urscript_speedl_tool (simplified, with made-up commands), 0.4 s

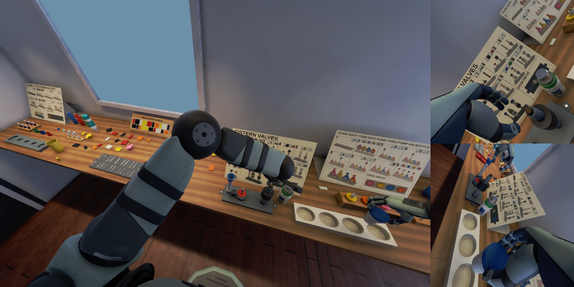R 589 540 192, 0 100 -1, -56 0 83, 46, tips 13 11 104, 18 69 105, 4 70 105, -11 63 102. L 227 526 332, 0 100 0, -44 0 -90, 34, tips 13 -16 105, 20 -62 105, 5 -62 105, -8 -34 55. Base. Head 16 44. Camera 752, 0 70 72, 100 0 0

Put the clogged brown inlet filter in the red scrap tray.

right: speedl(in_tool([0.000, 0.001, 0.000, 0.00, 0.00, 0.00]), a=5)
right: rq_move(157)
right: set_thumb([0.000, 0.000, 0.000])
right: set_index([0.000, 0.000, 0.000])
right: set_middle([0.000, 0.000, 0.000])
right: set_ring([0.000, 0.000, 0.000])
left: speedl(in_tool([0.036, -0.010, 0.049, 0.00, -0.01, 0.17]), a=5)
left: rq_move(167)
left: set_thumb([0.000, -0.011, -0.001])
left: set_index([0.000, 0.005, -0.001])
left: set_middle([0.000, 0.001, -0.001])
left: set_ring([0.000, 0.000, 0.003])
set_base([0.000, 0.000, 0.000])
set_head([0.00, 0.00])
